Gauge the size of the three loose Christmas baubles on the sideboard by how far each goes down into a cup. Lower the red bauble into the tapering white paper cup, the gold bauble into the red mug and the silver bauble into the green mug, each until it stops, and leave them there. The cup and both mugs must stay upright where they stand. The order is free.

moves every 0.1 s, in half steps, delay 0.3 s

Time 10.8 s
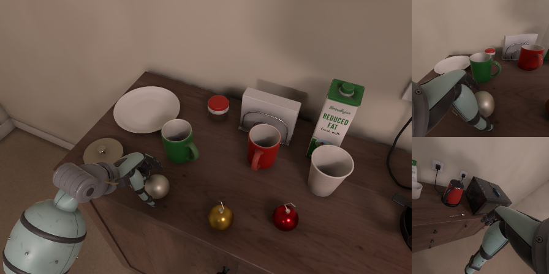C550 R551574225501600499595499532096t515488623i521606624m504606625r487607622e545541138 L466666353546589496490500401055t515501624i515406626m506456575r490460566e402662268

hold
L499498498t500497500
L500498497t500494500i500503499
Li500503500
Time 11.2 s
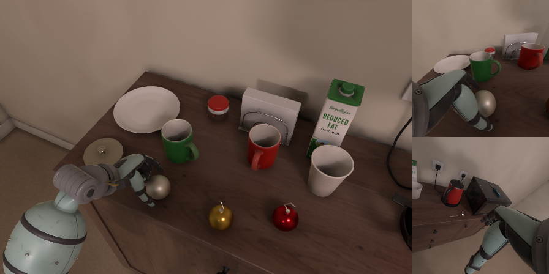C550 R551574225501600499595499532096t515488623i521606624m504606625r487607622e545541138 L466666353546589496490500401055t515501624i515406626m506456575r490460566e402662268

Lt500494500i500504500
Lt500494500i500505500
Lt500495500
L499490498500506507500t500495500i500504500
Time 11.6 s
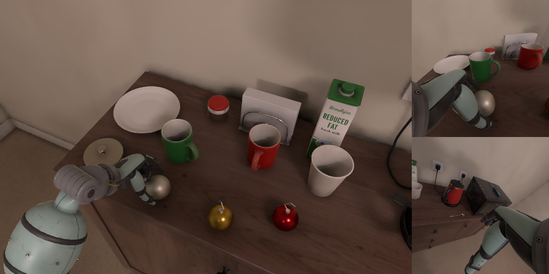C550 R551574225501600499595499532096t515488623i521606624m504606625r487607622e545541138 L467665353546589496490500401047t515495624i515409626m506456575r490460566e402662268

L500482500502514519500t500496500i500505500
L503480500504518525500t500496500i500505500
L503484500503520528500t500497500i500505500
L502488499506522528500t500497500i500505500
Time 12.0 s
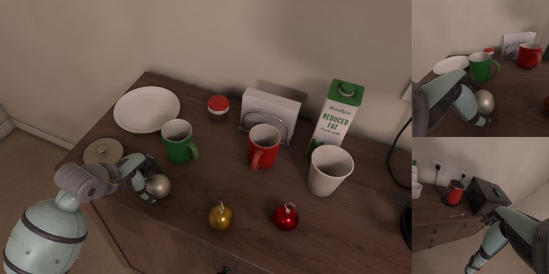C550 R551574225501600499595499532096t515488623i521606624m504606625r487607622e545541138 L467664353540591494485500401038t515489624i515415625m506456575r490460566e401660272

L502488499507522530500t500497500i500505500
L503488498509522528500t500501500i500501500
L502488499509522528500t501497500i501503500m500500499r500500499
L502492496510522527500t501492499i501508499m500500497r500500497
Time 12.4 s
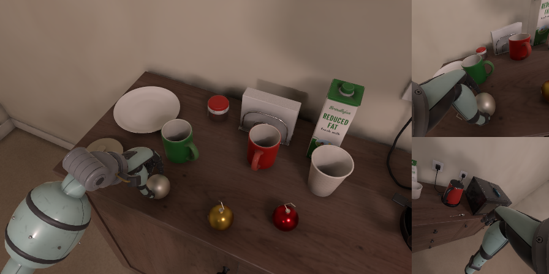C550 R551574225501600499595499532096t515488623i521606624m504606625r487607622e545541138 L467661353519598494470500405033t514486624i515421625m506456575r490460566e397654282

L502492496512522526500t501491499i501509499
L504492495512522526500t500500501i499501500m500500501r500500501
L505492494514522525500t500499500i500501500m500500502
L505498494516522525500t500494499i500505499m500500499r500500499
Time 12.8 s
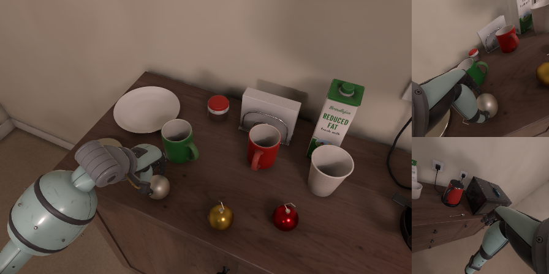C550 R551574225501600499595499532096t515488623i521606624m504606625r487607622e545541138 L467659353498600500456500410024t515481624i516427625m506456572r490460564e394648289

L504504495516522525500t500492499i500508499m500500497r500500497
L504508495515522524500t499501501i499498501m500500501r500500501e499468536
L502510493517522522500t500500501i500499501
L501512494518522521500t501495499i501504499m500500501r500500501
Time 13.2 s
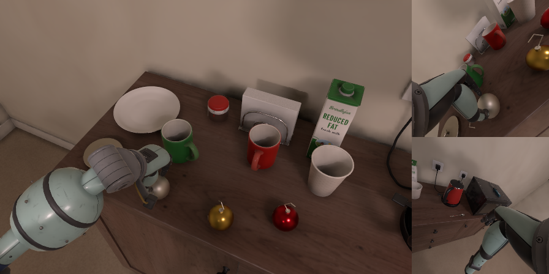C550 R551574225501600499595499532096t515488623i521606624m504606625r487607622e545541138 L468658353481597513442499419019t515477624i515430624m506457572r490460563e392643294

L499514496520522523500i501507499m500500497r500500497
L497516492518522521500
L497518492520522520500m500500497r500500497
L495522494522522519500t502495500m500500497r500500497
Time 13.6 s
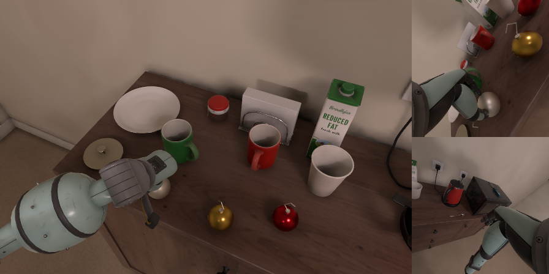C550 R551574224501600499595499532096t515488623i521606624m504606625r487607622e545541138 L469659353468590530430499429021t514479624i515428625m506457572r490460564e389637297

L494524495522522519500m500500497
L492528496520522517500
L493532498520522517500m500499498r500499498
L492534499518518514500
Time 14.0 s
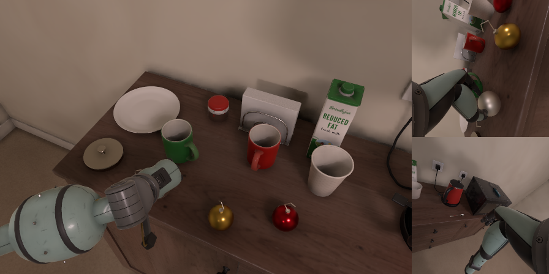C550 R551574224501600499595499532096t515488623i521606624m504606625r487607622e545541138 L469659352463578550419500441022t513479624i514427625m506457568r490460560e385633298

L489534498513512510500
L490526500505506506500
Lt508486499i502511499m500500499r500499500
L495514504
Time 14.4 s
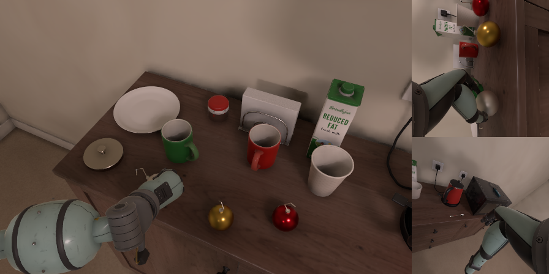C550 R551574224501600499595499532096t515488623i521606624m504606625r487607622e545541138 L469662352463565566412500452031t509486624i513423626m506456566r490459558e382631296

Lt509484499m500500498r500499498
Lt507488499i501509499
L495508504t503496500i501503500m500499500r500501500
L495504504t500501500i501500500m500500501
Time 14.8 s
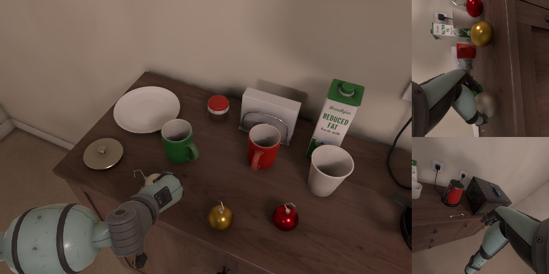C550 R551574224501600499595499532096t515488623i521606624m504606625r487607622e545541138 L469663352463564567412498453033t508487624i514422626m506456565r490458558e382631296

L495500504i500499500e517498520
L495494504t501500500r500500501
L496492501t501500500i500499500
L496492498498498497500t500503500i500497500
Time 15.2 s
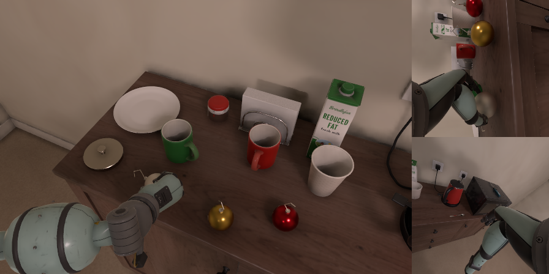C550 R551574225501600499595499532096t515488623i521606624m504606625r487607622e545541138 L469663352463565567412498453036t508489624i514421626m506456565r490459558e382631297

L494494502488494491500t502505500i501494500m500501503r500500502
L495494506478488487500t504507500i501492500m500501505r500501505
L493494508472486483500t505508500i501491500m500500506r500501505
L495494506471484482500t504507500i501492499m500500505r500501505
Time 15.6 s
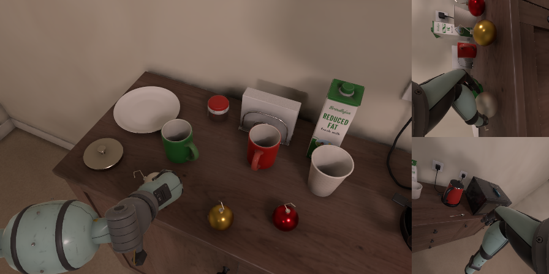C550 R551574224501600499595499532096t515488623i521606624m504606625r487607622e545541138 L468662352463568564413499451040t509491624i514417626m506456566r490458559e382630297

L494496505473484480500t503504500m500500504
L494496505472484479500i500498500
L494498505474486479500e522508513
L495500506474486479500
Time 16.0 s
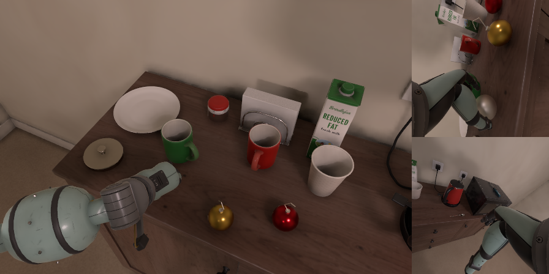C550 R551574225501600499595499532096t515488623i521606624m504606625r487607622e545541138 L468662353467583544419499442053t514500624i515407625m506457573r490460565e384633296

L494500505476486478500
L492500506475484476500
L492500506475484476500
L491500504476484475500
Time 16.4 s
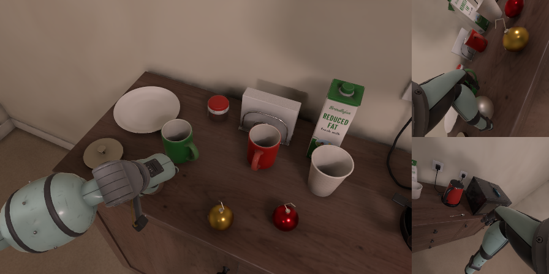C550 R551574225501600499595499532096t515488623i521606624m504606625r487607622e545541138 L467662354477594525425499434053t515500624i515407626m506457574r490460566e385636294

L492502503478486474500
L492502503479486476500
L492502503479484476500
L492502503480484473500
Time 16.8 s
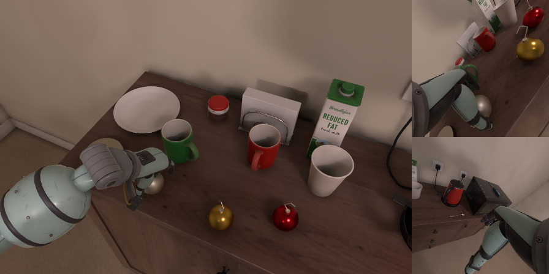C550 R551574225501600499595499532096t515488623i521606624m504606625r487607622e545541138 L467663354493600506433500426053t515500624i515407626m506457574r490460566e386640291

L492502503480486473500
L492504503480486473500
L491504502482484473500
L491504502484484472500
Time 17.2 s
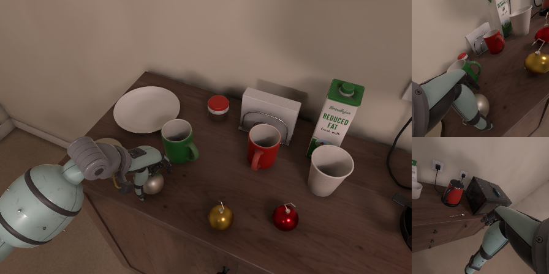C550 R551574225501600499595499532096t515488623i521606624m504606625r487607622e545541138 L466664354512599491441500419053t515500624i515407626m506457574r490460566e388645287

L490508503483486470500
L490510503484486472500m500500502
L493510500490490483500
Lm499499504
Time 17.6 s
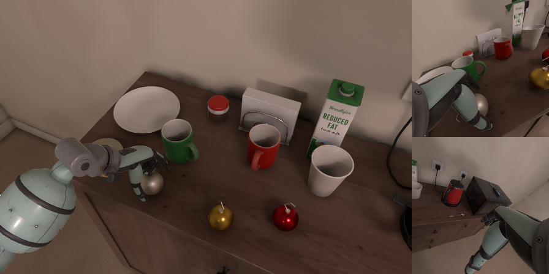C550 R551574224501600499595499532096t515488623i521606624m504606625r487607622e545541138 L466664354534592481450500413053t515500624i515407626m507457572r490460566e390650281

hold
Lm499499505
Lm500499505
Lm500499505
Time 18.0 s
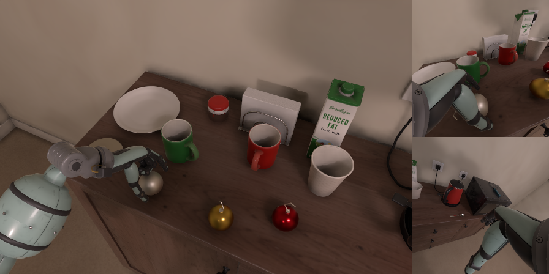C550 R551574224501600499595499532096t515488623i521606624m504606625r487607622e545541138 L466664355542589479454501411053t515500624i515407626m506457572r490460566e391652279

L498506497m500499506
L498500497
L498496497
L497492500m500500503
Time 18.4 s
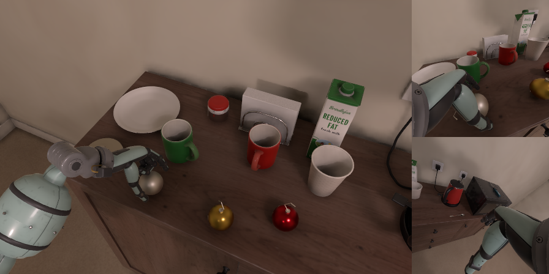C550 R551574224501600499595499532096t515488623i521606624m504606625r487607622e545541138 L466664355541589479454501411053t515500624i515407626m506456573r490460566e391652279

L492492503496504491500
L483496508491508482500m500500499
L479502508488510477500m500500497
L482506509486510475500
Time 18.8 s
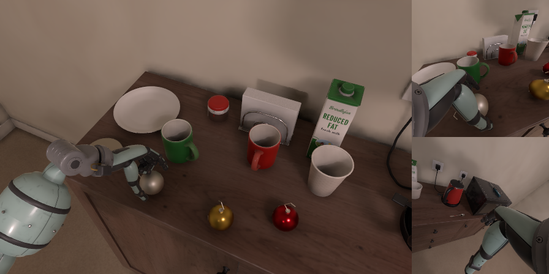C550 R551574225501600499595499532096t515488623i521606624m504606625r487607622e545541138 L466662355543587477453500411053t515500624i515407626m506456578r490460566e391651280

L483510508486510475500
L486514508485510476500m500500499
L488516507486510478500
L488514507488508481500
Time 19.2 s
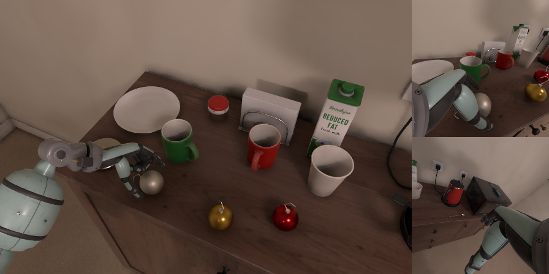C550 R551574225501600499595499532096t515488623i521606624m504606625r487607622e545541138 L462663356555576466447501415053t515500624i515407626m506456575r490460566e392652280

L491508504493506488500
hold
hold
L499500498
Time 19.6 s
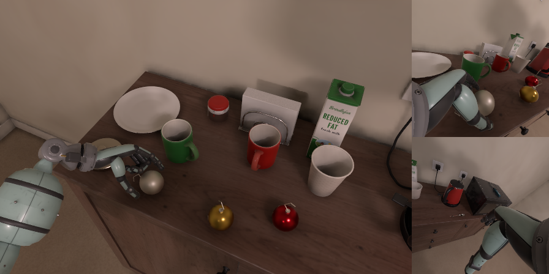C550 R551574225501600499595499532096t515488623i521606624m504606625r487607622e545541138 L461666357562565457442501418053t515500624i515407626m506456575r490460566e395653282

hold
hold
L497500500
L497502500
hold
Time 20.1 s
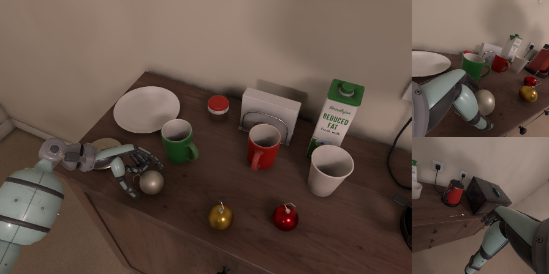C550 R551574225501600499595499532096t515488623i521606624m504606625r487607622e545541138 L461666357562565456442501419053t515500624i515407626m506456575r490460566e395653282

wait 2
L502498499t500496500i500502500
L503498498t500494500i500504500
L503500498i500504500
L503500498t500495500i500504500
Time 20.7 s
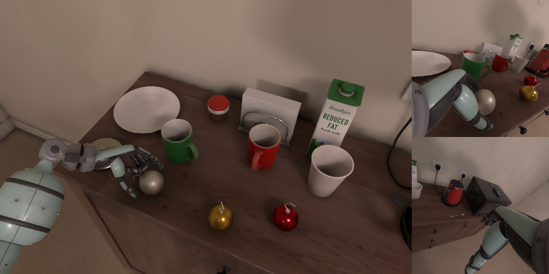C550 R551574225501600499595499532096t515488623i521606624m504606625r487607622e545541138 L461666357562565456442501419053t515500624i515407626m506456575r490460566e395653282

L502500499t500495500i500504500
Lt500495500i500504500
Lt500496500i500504500
Lt500496500i500504500
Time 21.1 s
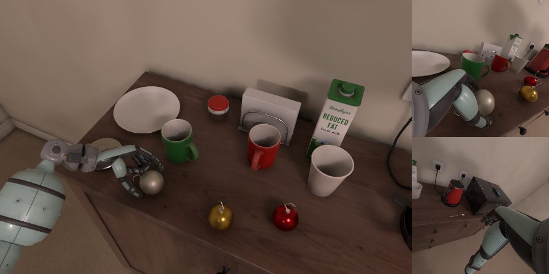C550 R551574225501600499595499532096t515488623i521606624m504606625r487607622e545541138 L462666357562565456442501418044t515493624i515412626m506456575r490460566e396653282

Lt500496500i500504500
Lt500501500i500501500
Lt500496500i500505500m500500498r500500499
Lt501492500i501508500m500500497r500500497
Lm500500497
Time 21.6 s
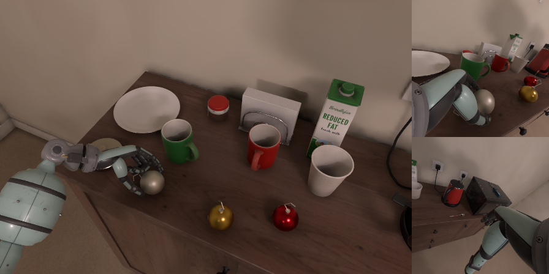C550 R551574225501600499595499532096t515488623i521606624m504606625r487607622e545541138 L462666357562565456442501418038t515489624i515417626m506456574r490460565e396653282

Lt501491499i501509499m500500497r500500497
Lt500491499m500500497r500500497
Lm501500497
Lm501500497r500499497
L497498500
Lm500500497r500499497
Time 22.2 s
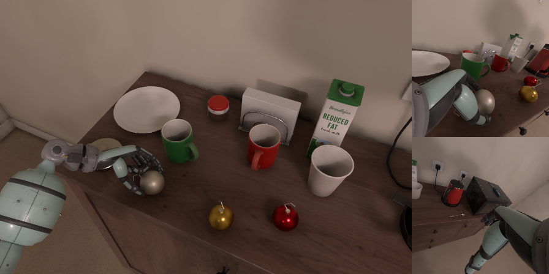C550 R551574225501600499595499532096t515488623i521606624m504606625r487607622e545541138 L462666357562565456442501419036t515488624i515418625m506456569r490460561e396653282

hold
L499498498m500500497r500499498
hold
L499494498502502506500
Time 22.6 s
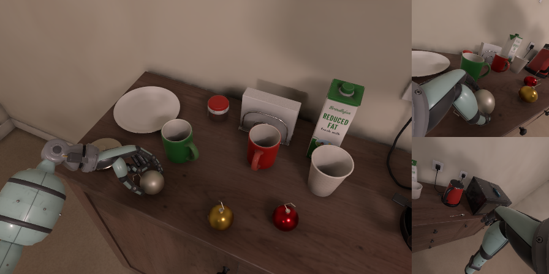C550 R551574225501600499595499532096t515488623i521606624m504606625r487607622e545541138 L462666357562565456442501419036t515488624i515418625m507456565r490459557e396653282

L499486498508506514500m500499499r500499499
L500480497516508521500
L501482494519510526500
L502484496522512526500
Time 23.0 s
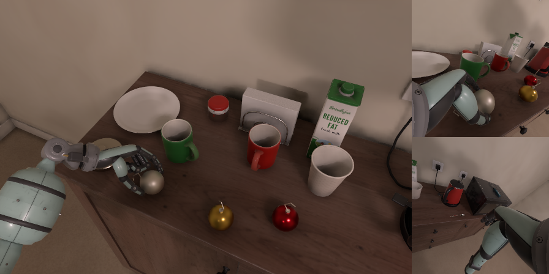C550 R551574225501600499595499532096t515488623i521606624m504606625r487607622e545541138 L462665357558569457440500420036t515488624i515418625m507456563r490458556e395652283

L502486496523512528500
L504486495523512528500
L504488495522512526500
L504488495524512525500
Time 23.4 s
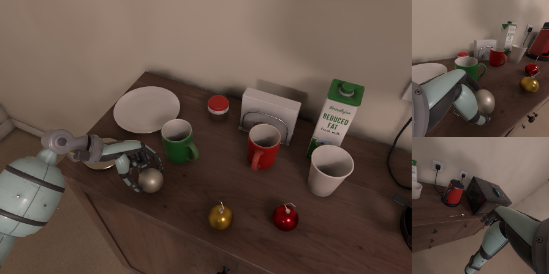C550 R551574225501600499595499532096t515488623i521606624m504606625r487607622e545541138 L462662357540585465434500425037t515488624i515418625m507455563r490457555e391647286

L502488493526512525500
L504488492526514525500
L504490492525512524500
L504494492527512522500
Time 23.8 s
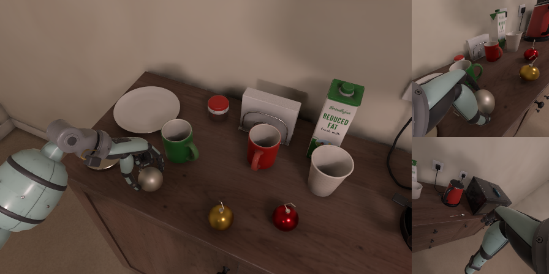C550 R551574225501600499595499532096t515488623i521606624m504606625r487607622e545541138 L463660357520596479428500431037t515488624i515418625m507455563r490457555e387643289

L504496489527512522500
L504498489527512522500
L504500489528512521500
L506500488528512521500
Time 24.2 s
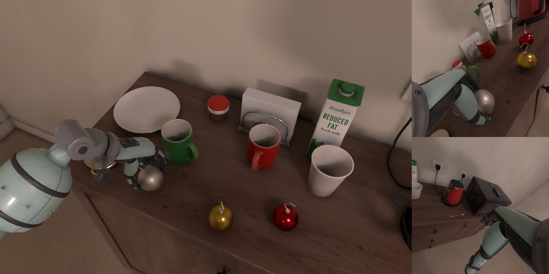C550 R551574225501600499595499532096t515488623i521606624m504606625r487607622e545541138 L463659356502600497422500437037t515488624i515418625m507455563r490457555e385639291

L504504489528512521500
L503506490529512518500
L503508490529514518500
L502508489530514517500
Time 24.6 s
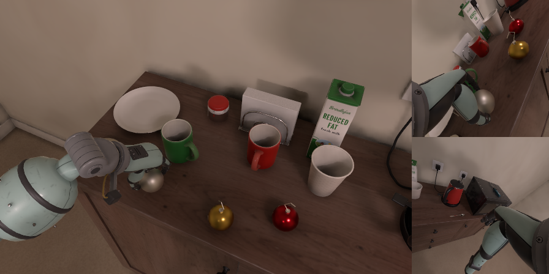C550 R551574225501600499595499532096t515488623i521606624m504606625r487607622e545541138 L464659355486597518417499444037t515488624i515418625m507455563r490457555e383637291

L501508492530512517500
L500510490530512517500t501491500
L501508492532512516500
L500510493532512516500e507498510
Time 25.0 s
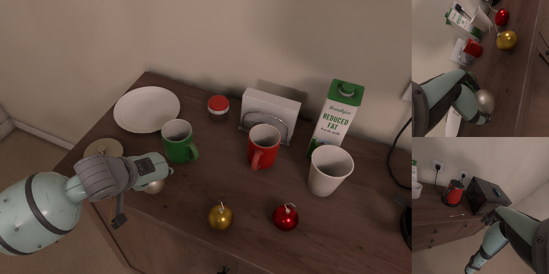C550 R551574225501600499595499532096t515488623i521606624m504606625r487607622e545541138 L465660354477588541412499452037t515488624i515418625m507455563r490457555e380636290

L498512494534512515500e506500508
L498512494532512513500
L497514492532512513500
L498514494531512512500
